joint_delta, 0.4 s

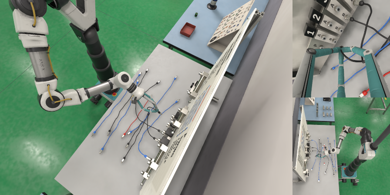R joints 34 40 -86 103 -23 -61 -85, 596 -99 119, 82 6 -56, -56 -5 -83, 0, tips 0 -7 197, 4 3 198, -3 2 197. Torso joints 527. Base. Camera 709 -396 1038, -22 33 -92, 81 59 2

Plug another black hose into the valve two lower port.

R497507509416478586536517t500515494i480488490m519490491 B500500500
